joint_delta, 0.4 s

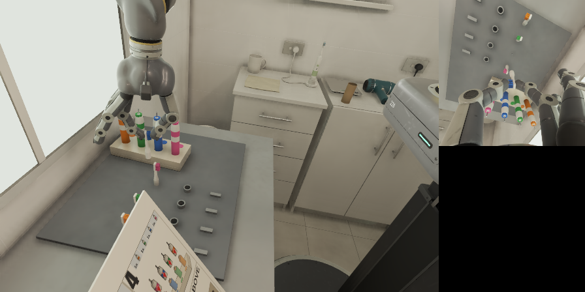R joints -1 43 -3 96 -6 44 -37, 653 -7 198, 5 2 -100, 94 34 5, 8, tips 0 -17 175, 30 100 174, 0 15 177, -30 100 174. Torso joints 904. Base. Camera 429 451 523, 9 -81 -58, -98 -18 10

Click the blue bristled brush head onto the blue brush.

R577488550471444553300492t500519491i500495502m500471485r500498501 B500500500
